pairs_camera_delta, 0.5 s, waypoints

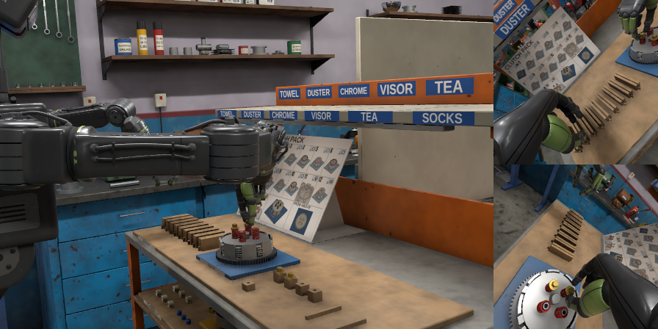R 3 126 1197, 5 99 13, -35 -11 93, 8, tips 15 30 124, 16 63 126, 7 44 74, -10 40 66, -21 39 60. L -231 46 1416, 3 99 12, -97 6 -25, 21, tips 15 -29 125, 24 -65 126, 6 -64 125, -10 -41 66, -21 -39 59. Base. Camera 398, -5 -99 -14

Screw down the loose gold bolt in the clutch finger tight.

R: position x=-2 y=+0 z=+1 rotation rx=-1.9 ry=-47.5 rz=-6.5 thumb thumb_x=+0 thumb_y=+0 thumb_z=-1 index index_x=+0 index_y=+0 index_z=+0 middle middle_x=+0 middle_y=+0 middle_z=+0 ring ring_x=+0 ring_y=+0 ring_z=+0 little little_x=+0 little_y=+0 little_z=+0 | L: position x=+0 y=+0 z=+1 thumb thumb_x=+0 thumb_y=+0 thumb_z=+0 index index_x=+0 index_y=+1 index_z=+0 middle middle_x=+0 middle_y=+0 middle_z=+0 ring ring_x=+0 ring_y=+0 ring_z=+0 little little_x=+0 little_y=+0 little_z=+0 | base forward=+0 left=+0 turn_left=+0.0
